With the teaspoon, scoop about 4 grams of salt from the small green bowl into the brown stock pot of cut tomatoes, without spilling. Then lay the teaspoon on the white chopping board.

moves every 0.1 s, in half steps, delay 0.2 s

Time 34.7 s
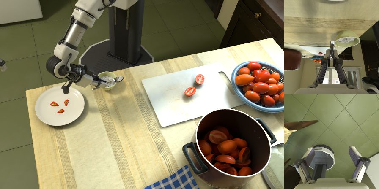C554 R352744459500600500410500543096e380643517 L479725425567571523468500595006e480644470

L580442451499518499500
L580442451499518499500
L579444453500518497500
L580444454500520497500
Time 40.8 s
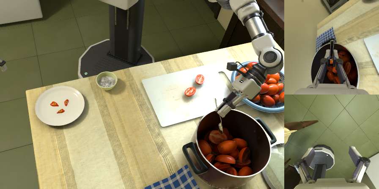C554 R353744459500600500410500543096e380643517 L578686373437558449485556581006e590646477

L488494510501500496500
L477492517505498488500
L460484529509498478500
L449480538511498470500
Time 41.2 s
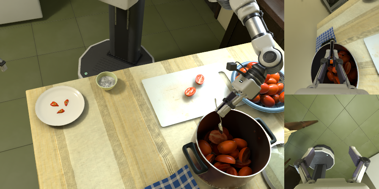C554 R353744459500600500410500543096e380643517 L577686374438560449486556582006e591644479

L441478547513498465500
L443482551515498462500
L451486553515498462500
L457492556515496460500
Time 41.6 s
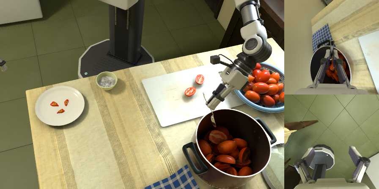C554 R353744459500600500410500543096e380643517 L567683381453574453495552586006e592635486

L464504557514496461500
L469518555515496460500
L476540554517498461500
L480556552517498461500
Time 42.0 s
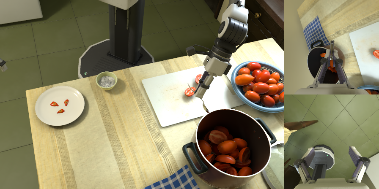C554 R353744459500600500410500543096e380643517 L559683391476588459506543590006e589626490

L485572549515496462500
L488580549515496462500
L492584547515496462500
L494586546517496461500
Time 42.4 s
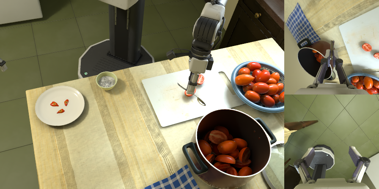C554 R353744459500600500410500543096e380643517 L555695400501595468514531594006e583622488

L495588541514496461500
L492590539514496461500
L493594537514496461500
L493596537515496462500
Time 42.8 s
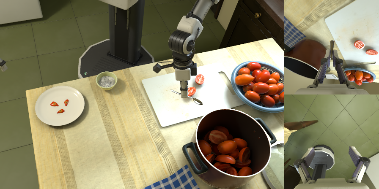C554 R353744459500600500410500543096e380643517 L554713408527594478518518597006e570621478

L493594531513498465500
L493590529510498471500
L495574520506498481500
L496556513504498490500
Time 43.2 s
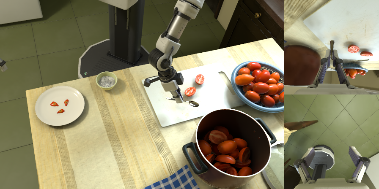C554 R353744459500600500410500543096e380643517 L553733415551585487518504598006e550628465

L499532507
L499516504
hold
hold
